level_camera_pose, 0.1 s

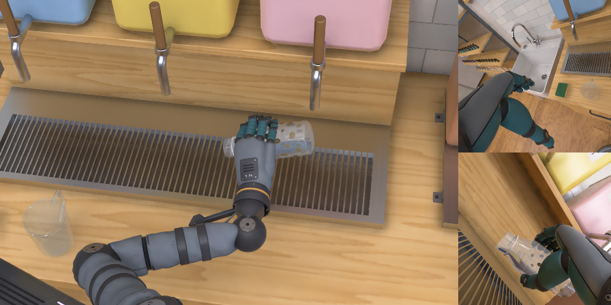R -3 1137 858, 30 57 76, -19 -75 64, 57, tips 16 12 125, 21 84 125, 4 84 125, -12 84 122, -27 87 109. L -448 796 566, 0 100 0, 57 0 -82, 96, tips 15 12 123, 21 -106 124, 4 -106 125, -13 -107 122, -28 -104 102. Camera 1257, -4 80 59, 100 5 0
R499784465530557576481425564057t500500500i500500500m500500500r500500500l500500500 L388699391500600500557500418096t500500500i500500500m500500500r500500500l500500500

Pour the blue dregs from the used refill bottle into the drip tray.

R499783465535555576476427564043t500518498i500491499m500494499r500498500 L388699392500600500557500418096
